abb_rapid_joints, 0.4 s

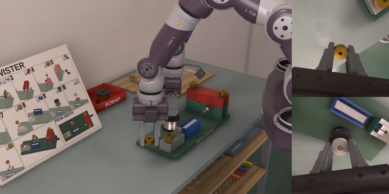R joints -16 38 11 106 0 26 1, 433 -81 84, 0 0 -100, -26 97 0, 37. L joints -3 25 28 95 -1 31 111, 448 171 108, 0 1 -100, -96 -28 0, 28. Torso joints 691. Base. Camera 194 1313 790, 21 -88 -43, -97 -23 2
T_ROB_R: MoveAbsJ [-16.1,37.7,11.2,105.6,-0.1,25.5,1.4], vmax, fine, tool0;
T_ROB_R: g_MoveTo 37.0;
T_ROB_L: MoveAbsJ [-3.1,25.2,28.3,95.0,-1.4,31.5,110.8], vmax, fine, tool0;
T_ROB_L: g_MoveTo 28.3;
Set_torso [691.2];
Set_base [0.0,0.0,0.0];

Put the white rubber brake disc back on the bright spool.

T_ROB_R: MoveAbsJ [-16.1,38.9,11.8,105.1,0.0,24.2,1.3], vmax, fine, tool0;
T_ROB_R: g_MoveTo 31.2;
T_ROB_L: g_MoveTo 18.7;
